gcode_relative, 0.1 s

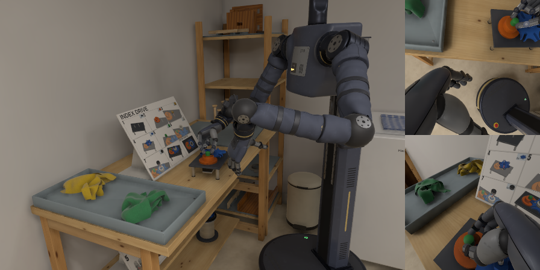R 524 28 947, 14 69 -71, 98 -20 0, 7, tips 14 30 124, 16 60 125, 7 45 63, -10 42 56, -22 42 51. L 425 265 999, -68 -35 -64, -73 27 63, 96, tips 15 12 123, 21 -106 124, 4 -106 125, -13 -107 122, -28 -104 102. Base. Camera 749 1161 1375, -17 -94 -30, -98 19 -5

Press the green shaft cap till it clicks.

T1 G91 G1 X0.0 Y0.0 Z0.0 A0.0 B0.0 C0.0 S9.6
T1 M100 (thumb) -0.1 -1.4 0.1
T1 M100 (index) 0.0 1.2 0.1
